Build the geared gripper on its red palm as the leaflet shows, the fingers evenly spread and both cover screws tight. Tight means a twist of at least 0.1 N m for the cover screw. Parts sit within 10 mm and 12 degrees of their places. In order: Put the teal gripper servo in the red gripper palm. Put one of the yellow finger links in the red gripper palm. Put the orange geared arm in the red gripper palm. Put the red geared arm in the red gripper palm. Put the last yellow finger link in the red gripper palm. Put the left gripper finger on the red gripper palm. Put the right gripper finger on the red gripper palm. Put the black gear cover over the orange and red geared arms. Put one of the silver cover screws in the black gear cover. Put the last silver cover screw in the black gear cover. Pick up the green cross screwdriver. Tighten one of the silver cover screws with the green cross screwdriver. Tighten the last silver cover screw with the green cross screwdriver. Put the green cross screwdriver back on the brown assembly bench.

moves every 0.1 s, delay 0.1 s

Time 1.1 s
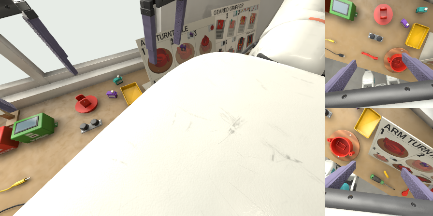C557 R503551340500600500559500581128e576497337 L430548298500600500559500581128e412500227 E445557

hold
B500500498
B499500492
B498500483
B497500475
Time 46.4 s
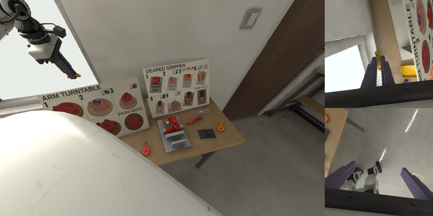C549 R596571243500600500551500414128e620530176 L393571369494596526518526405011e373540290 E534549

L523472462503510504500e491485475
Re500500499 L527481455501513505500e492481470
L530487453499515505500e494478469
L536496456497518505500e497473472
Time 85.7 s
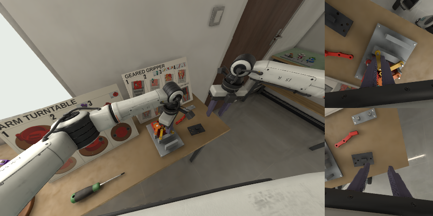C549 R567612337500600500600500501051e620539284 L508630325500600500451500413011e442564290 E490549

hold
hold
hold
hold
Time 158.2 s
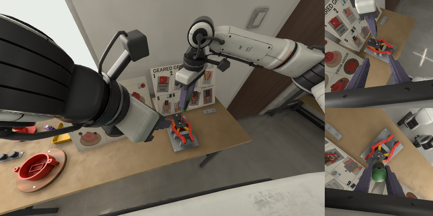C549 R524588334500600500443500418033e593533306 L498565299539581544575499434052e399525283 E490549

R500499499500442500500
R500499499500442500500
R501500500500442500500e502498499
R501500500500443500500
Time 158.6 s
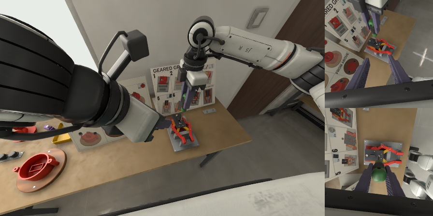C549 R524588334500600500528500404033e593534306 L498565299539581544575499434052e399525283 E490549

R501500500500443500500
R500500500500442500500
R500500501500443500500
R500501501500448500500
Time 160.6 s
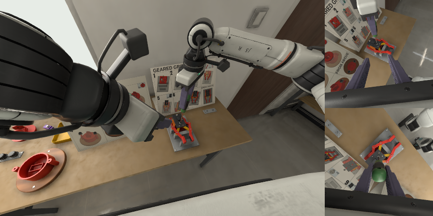C549 R524589334500600500430500428033e593533306 L498565299539581544575499434052e399525283 E490549

R500503500500558500500
R500503500500558500500
R500503500500558500500
R500503500500558500500
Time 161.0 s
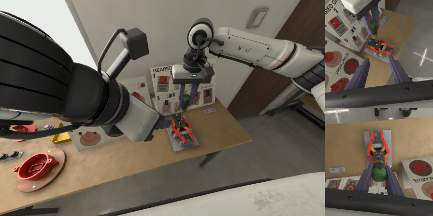C549 R524589334500600500400500508033e593533306 L498565299539581544575499434052e399525283 E490549

R500503500500559500500
R501503501500559500500e502497499
R501503500499557500500
R501503500500553500500
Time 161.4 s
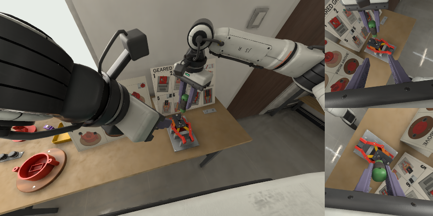C549 R525589335500600500443500582033e593533306 L498565299539581544575499434052e399526283 E490549

R500503500500545500500
R500503500500527500500
hold
R500503500500502500500
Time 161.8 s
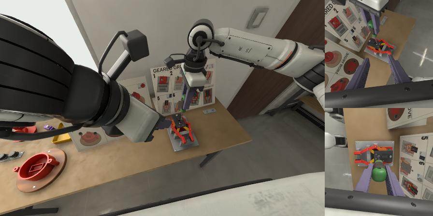C549 R525589335500600500491500600033e594532306 L498565299539581544575499434052e399525283 E490549

hold
hold
R500500500500499500500
R500498500500493500500
R500496500500476500500
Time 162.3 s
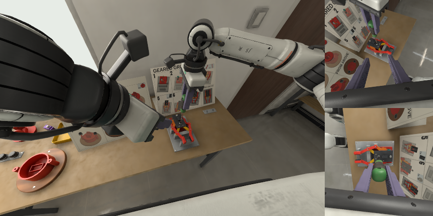C549 R525589334500600500490500600033e594532306 L498565299539581544575499434052e399525283 E490549

R500496500500458500500
R499498500500448500500
R499500500500444500500
R500500500500443500500
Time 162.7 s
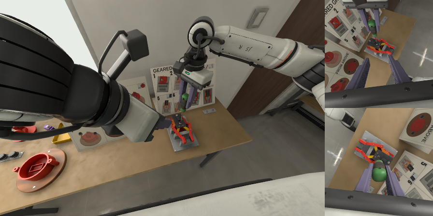C549 R525588334500600500431500573033e593532306 L498565299539581544575499434052e399525283 E490549

R500500500500442500500e500499500
R499500500501442501500
R499500500501442501500
R500500499500442500500
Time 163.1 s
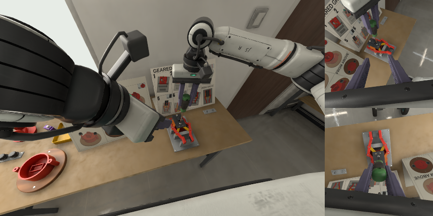C549 R524588334500600500400500492033e593533306 L498565299539581544575499434052e399526283 E490549

R500499500500443500500
R500499500500443500500
R500500499500442500500
R500500499500442500500
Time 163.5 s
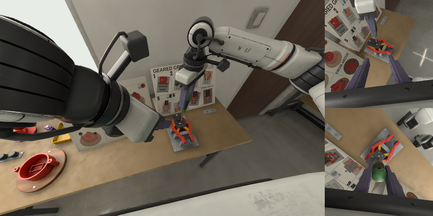C549 R524588334500600500434500425033e593534306 L498565299539581544575499434052e399526283 E490549

R501500500500442500500e502499499
R501500500500442500500
R501500500500443500500
R500500500500443500500
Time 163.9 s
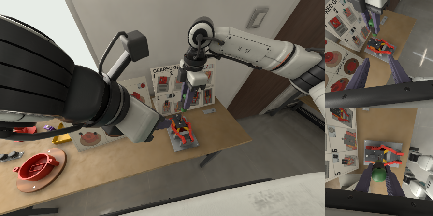C549 R525588334500600500528500404033e593534306 L498565299539581544575499434052e399526283 E490549

R500500500500442500500
R500500500500442500500
R500500500500443500500
R500500500500448500500
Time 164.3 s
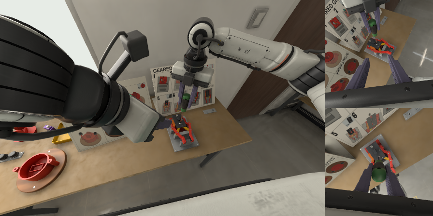C549 R525588334500600500592500462033e593535306 L498565299539581544575499434052e399526283 E490549

R501501500500456500500e502497498
R501504500500476500500
R500505500500500500500
R500504500500525500500
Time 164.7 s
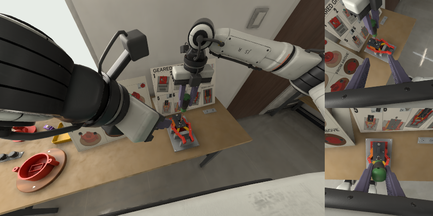C549 R525589334500600500599500511033e593535306 L498565299539581544575499434052e399525283 E490549

R500503499500545500500
R500503500500554500500
R500503500499557500500
R499503500499559500500
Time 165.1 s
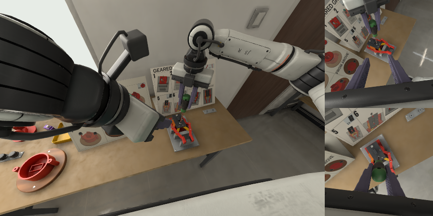C549 R525589334500600500584500446033e593535306 L498565299539581544575499434052e399525283 E490549

R499503499500559500500
R500503500500558500500
R500503500500558500500
R500503500500558500500
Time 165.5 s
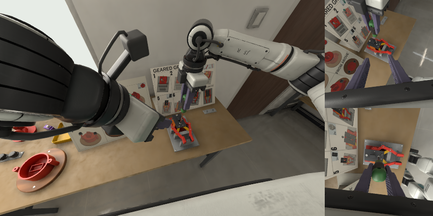C549 R525589334500600500512500401033e593535307 L498565299539581544575499434052e399525283 E490549

R500503500500558500500e501499499
R500503501500559500500
R500503501500559500500
R500504501500558500500
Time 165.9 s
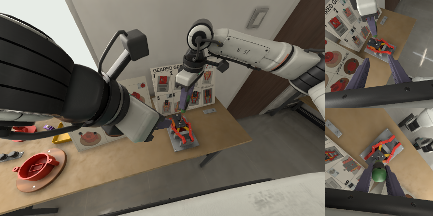C549 R524589334500600500430500428033e593534307 L498565299539581544575499434052e399525283 E490549

R500504500500558500500
R500504500500558500500e502498499
R500504500500558500500
R501504501500559500500
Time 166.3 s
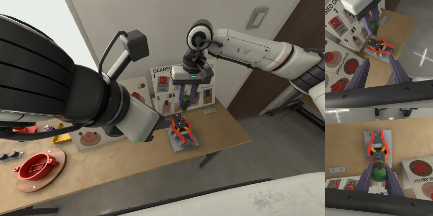C549 R524590334500600500400500508033e593534307 L498565300539581544575500434052e399526283 E490549

R501504501500559500500
R501504500500558500500
R501504500500557500500
R500504500500553500500
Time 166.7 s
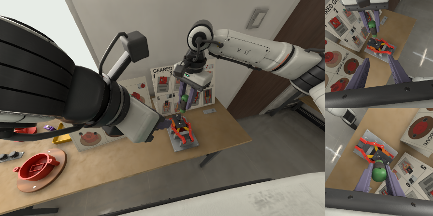C549 R525590334500600500443500582033e593534306 L498565299539581544575499434052e399526283 E490549

R500504500499545500500
R500504500500527500500
R500504500500510500500
hold
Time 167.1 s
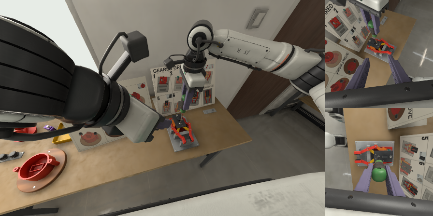C549 R525590334500600500492500600033e593534306 L498565299539581544575499434052e399526283 E490549

hold
R500501500500499500500
R500498500500493500500
R500497500500476500500
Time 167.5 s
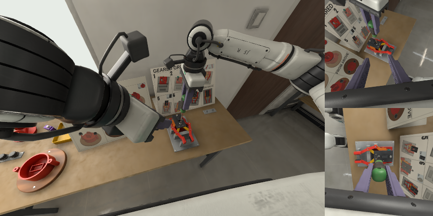C549 R525590334500600500490500600033e593534306 L498565299539581544575499434052e399526283 E490549

R500496500500458500500e500497500
R499498500500448500500e500498500
R499499500500444501500
R500500500500443500500
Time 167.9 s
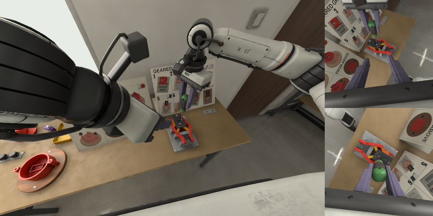C549 R524589334500600500431500573033e593534306 L498566299539581544575499434052e399526283 E490549

R500500500501442500500
R499500500500442500500
R500500500500443500500
R500500499500442501500
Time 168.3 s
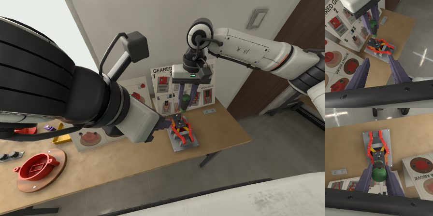C549 R524589334500600500400500493033e593535307 L498566299539581544575499434052e399526283 E490549

R500500499500442501500
R500499500500443500500e501497499
R500499500501442500500
R500499500501442500500
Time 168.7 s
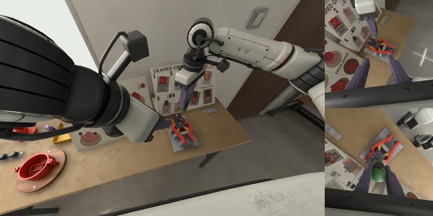C549 R524588334500600500443500418033e593534306 L498565299539581544575499434052e399525283 E490549

R501500499500443500500
R500501499500442500500
R500500500500442500500
R501499500500443500500
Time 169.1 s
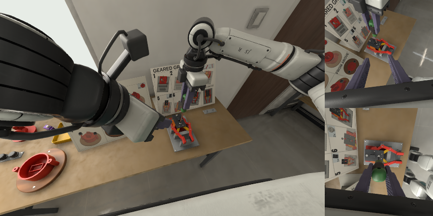C549 R524588334500600500529500404033e593535306 L498565299539581544575499434052e399525283 E490549

R501500500500442500500
R500500500500442500500
R500500500500443500500e501499500
R500501500501448500500
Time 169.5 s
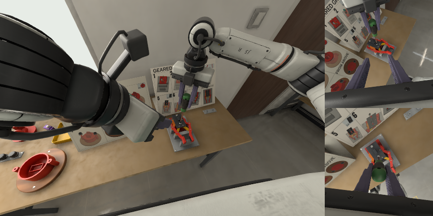C549 R525588334500600500592500462033e593536306 L498565299539581544575499434052e399525283 E490549

R500502500501456500500
R500504500500476500500
R500505500500500499500
R500504500500525500500
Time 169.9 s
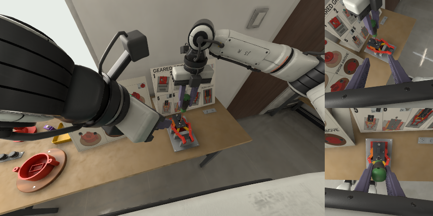C549 R525589334500600500599500511033e593536306 L498565299539581544575499434052e399526283 E490549

R500504500499545500500
R500504500499554500500
R500504499500557500500
R500504499500558500500e503498499
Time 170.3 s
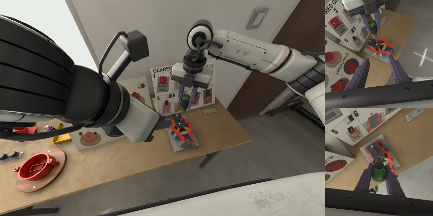C549 R525590334500600500584500446033e593536307 L498565299539581544575499434052e399526283 E490549

R500504500499559501500
R500504500499559501500
R499504500499558500500
R499504500500558500500
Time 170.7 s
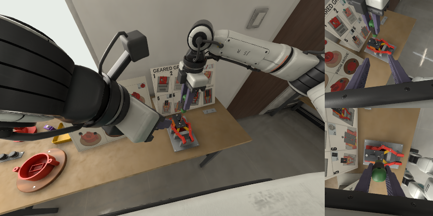C549 R524590334500600500512500401033e593536306 L498565299539581544575499434052e399526283 E490549

R500504500500558500500
R500504500500558501500
R500504501500559501500
R500504501499559501500
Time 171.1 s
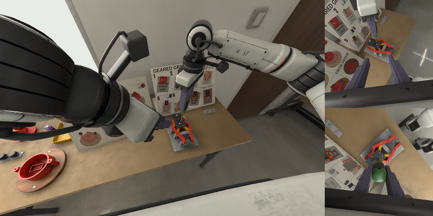C549 R524590334500600500431501428033e593536307 L498565299539581544575499434052e399526283 E490549

R500504501499558500500e502499500
R500504500500558500500e502498499
R500504500500559500500
R500504500500559500500
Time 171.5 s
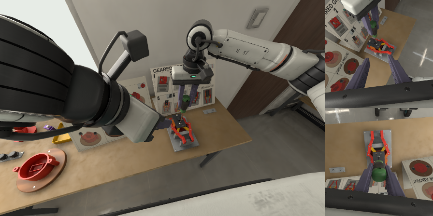C549 R524590334500600500400500508033e593535307 L498565299539581544575499434052e399526283 E490549

R500504500500558500500
R501504500500558500500
R501504500500557501500
R501504500500553501500
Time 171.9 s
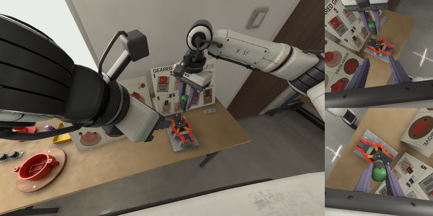C549 R525590335500600500443500582033e593535307 L498565299539581544575499434052e399525283 E490549

R500504500500545500500
R500504501499527500500
R500504501499510500500
R500504500
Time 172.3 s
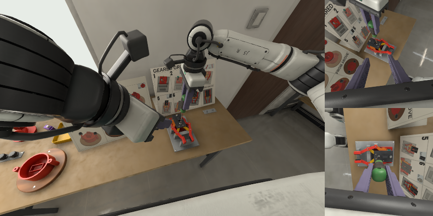C549 R525590335500600500492500600033e593535307 L498565299539581544575499434052e399525283 E490549

hold
hold
R500501500500498500500
R500498500500493500500
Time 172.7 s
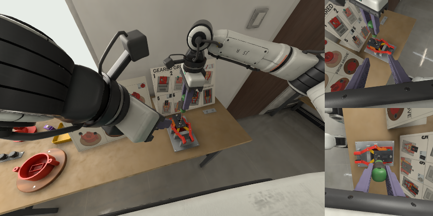C549 R525590335500600500493500600033e593535307 L498565299539581544575499434052e399525283 E490549

R500497500500476501500
R500496500500458501500e502497499
R500498500500448500500e500497500
R500499500501444500500
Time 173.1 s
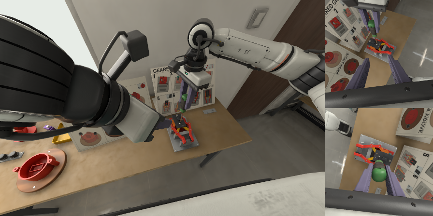C549 R525589334500600499449500586033e593535306 L498565299539581544575500434052e399526283 E490549

R499500500501443500500
R499500500500443500500
R500500500500442500500
R500500499500442500500
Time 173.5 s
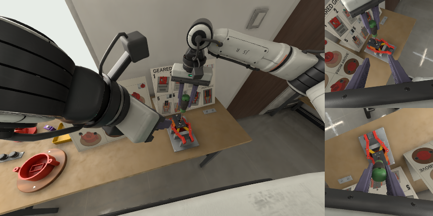C549 R524589334500600500401500515033e592535307 L498566299539581544575499434052e399526283 E490549

R500500499500442500500
R500500500500442501500
R500500500500443501500
R500500499500443500500e501498501
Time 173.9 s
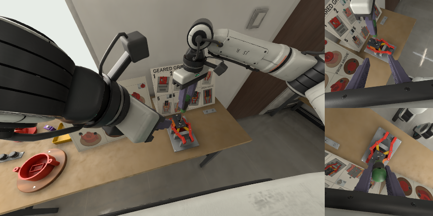C549 R524589334500600500427500432033e593536307 L498566299539581544575499434052e399526283 E490549

R500500499501442500500
R500499500500442500500
R500499500500442500500
R500500500500442500500
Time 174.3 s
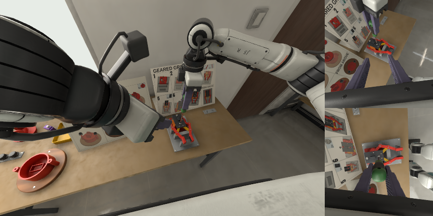C549 R524589334500600500506500400033e593536307 L498565299539581544575499434052e399526283 E490549

R501500500500443500500
R501500500500443500500
R501500500500442500500
R500500500500443500500
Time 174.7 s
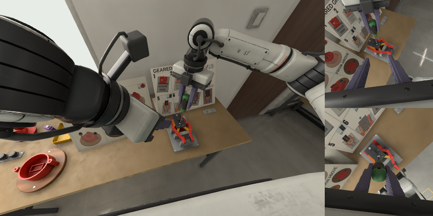C549 R525589334500600500582500442033e593536306 L498565299539581544575499434052e399526283 E490549

R500500500500448500500
R500502500500456500500e501497500
R500504500500476500500
R500505500500499500500
